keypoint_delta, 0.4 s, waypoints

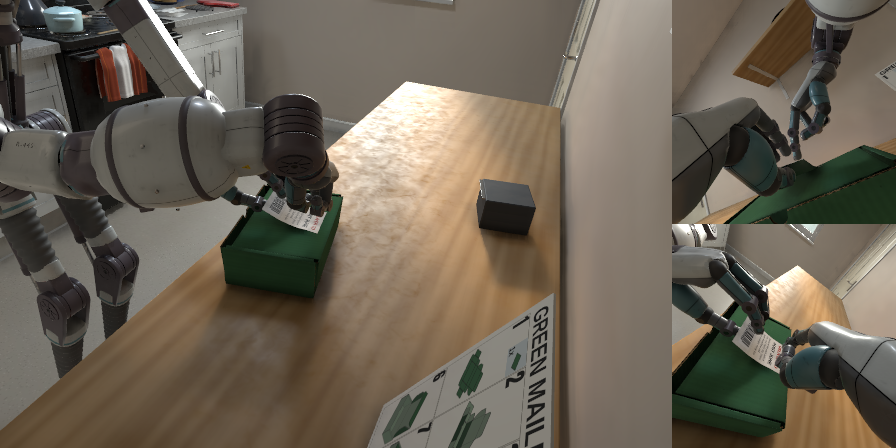R -14 446 713, 2 100 5, 35 -5 93, 0, tips 44 97 117, 40 136 150, 7 49 84. L -89 442 807, 86 50 -11, -50 87 0, 19, tips 21 -38 153, 30 -77 155, 6 -77 154. Base. Camera 1416, 4 52 85, 100 -7 0

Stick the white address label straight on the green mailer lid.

R500514498t500498501i500499500m501500496 L497504501503496496498504501t500499500i500501500m500500500 B500500500
